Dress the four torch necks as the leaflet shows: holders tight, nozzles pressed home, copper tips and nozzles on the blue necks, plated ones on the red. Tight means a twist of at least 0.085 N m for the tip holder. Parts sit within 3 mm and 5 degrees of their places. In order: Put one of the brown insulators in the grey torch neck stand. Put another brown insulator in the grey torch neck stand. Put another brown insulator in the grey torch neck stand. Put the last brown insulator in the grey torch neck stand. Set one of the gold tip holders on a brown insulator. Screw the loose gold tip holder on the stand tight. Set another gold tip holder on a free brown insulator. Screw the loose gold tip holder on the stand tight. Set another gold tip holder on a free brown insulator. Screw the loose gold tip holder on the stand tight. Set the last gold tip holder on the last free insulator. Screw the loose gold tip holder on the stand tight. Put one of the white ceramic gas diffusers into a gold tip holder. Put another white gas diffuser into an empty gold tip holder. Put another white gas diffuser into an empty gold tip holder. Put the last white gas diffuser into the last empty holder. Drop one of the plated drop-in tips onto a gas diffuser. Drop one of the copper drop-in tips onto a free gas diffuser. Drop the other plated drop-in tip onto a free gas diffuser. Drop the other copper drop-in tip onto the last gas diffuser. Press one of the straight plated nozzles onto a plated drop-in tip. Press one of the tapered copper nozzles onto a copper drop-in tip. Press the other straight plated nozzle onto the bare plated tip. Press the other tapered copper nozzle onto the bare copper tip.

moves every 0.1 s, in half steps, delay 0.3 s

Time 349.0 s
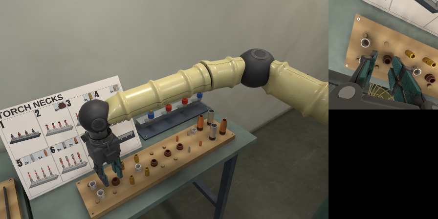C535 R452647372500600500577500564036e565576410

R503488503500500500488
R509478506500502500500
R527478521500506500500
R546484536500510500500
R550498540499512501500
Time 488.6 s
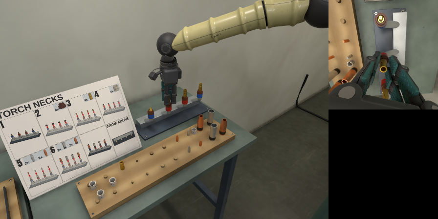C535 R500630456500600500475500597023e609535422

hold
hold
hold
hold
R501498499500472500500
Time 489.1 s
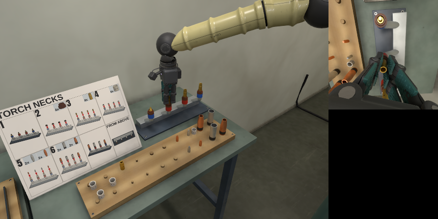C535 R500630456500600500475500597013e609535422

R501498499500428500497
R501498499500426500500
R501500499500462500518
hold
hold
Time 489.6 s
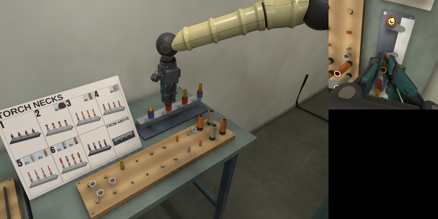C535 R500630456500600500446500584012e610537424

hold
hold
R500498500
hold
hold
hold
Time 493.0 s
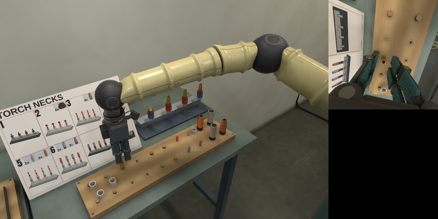C535 R458643389500600500545500411030e575567416

R500500500500500500500
hold
R500502500
R503510500
R503522500
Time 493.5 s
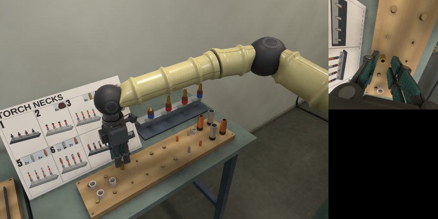C535 R458645387500600500550500413030e573569416

R500532500
R500536500
R501528501
R500518500
R500510500
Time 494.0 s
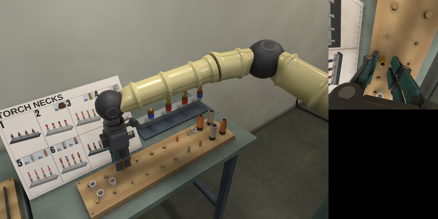C535 R458650388500600500550500413030e573571416

R500506500500500500470
hold
hold
hold
R501496499
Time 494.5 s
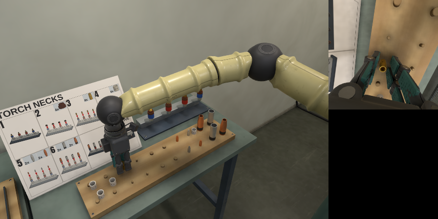C535 R458654388500600500550500413018e572574416

R501486499500498500500
R501474501500490500500
R507454515500472500500
R515436534500452500500
R523432553500432500500
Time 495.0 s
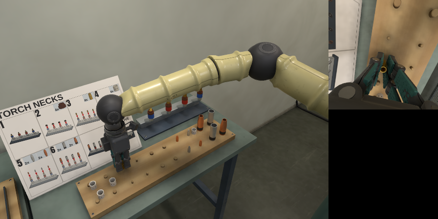C535 R458652388500600500551500414011e573573417

R529436567500416500500
R532448573500410500500
R531456575501410499500
R532462573501410499500e536512526
R531466572501410499500e536520526
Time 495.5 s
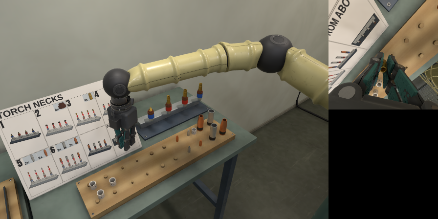C535 R463636400499600500590501457011e580569421

R532472573500412500500
R532474576500412500500
R534476577501414499500
R535478582501416499500
R534484577500426500500
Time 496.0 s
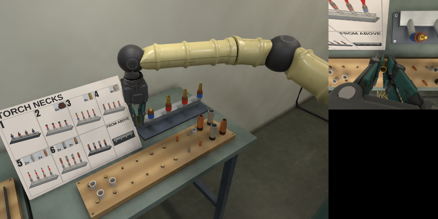C535 R472627421500600500592501538011e591572429

R529494567500446500500
R520504548503464500500
R510510527503478500500
R504510510500488500500
hold
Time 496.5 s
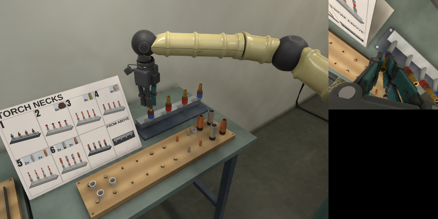C535 R481623441500600499551501586011e600574434

hold
hold
R499504499
R499508499
R499510499
R500508500
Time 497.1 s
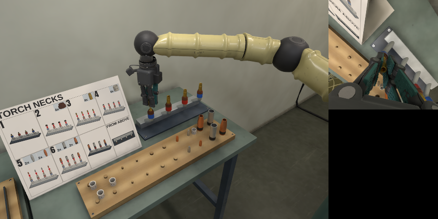C535 R482625443500600500544500590011e601575435

R500508500
R500508500
R500508500
R500508500
R500506500
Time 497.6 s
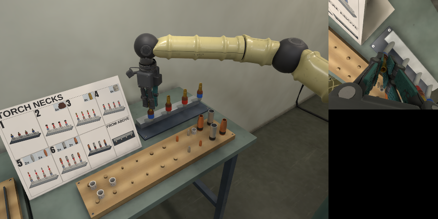C535 R481627443500600500544500590011e601577435

R499504499
hold
hold
R500502497500542500500e500446489
R500502497500584500500e498422482
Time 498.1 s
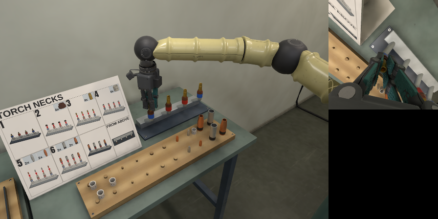C535 R481629443500600500544500590011e601578435

R501502499501602499500
R501502499501602499500
R501502499500602500500
R501502499499604499500
R500502497499604499500
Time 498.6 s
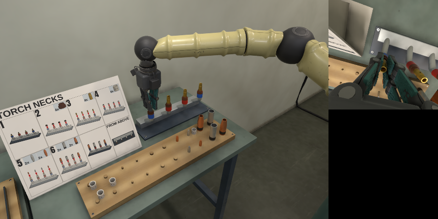C535 R481629443500600500587500550011e601567433

R500502497499604499500
R501502499499602499500
R501502499500604500500
R501502499499606499500
R501502499499608499500e494470486
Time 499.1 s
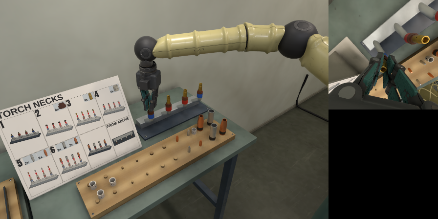C535 R481629443500600500591500458011e601562431

R501502499500608500500
R501502499500608500500
R501502499499606499500
R501502499500606500500
R501502499500608500500
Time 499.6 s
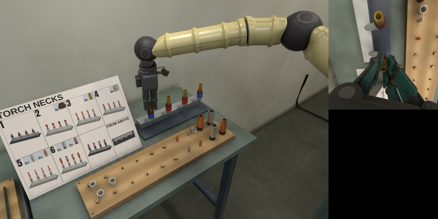C535 R481629443500600500513500401011e600554427

R501504499499606499500e488466478
R501504499499600499500
R501504499500594500500e493484487
R501504499500596500500
R501504499499602499500
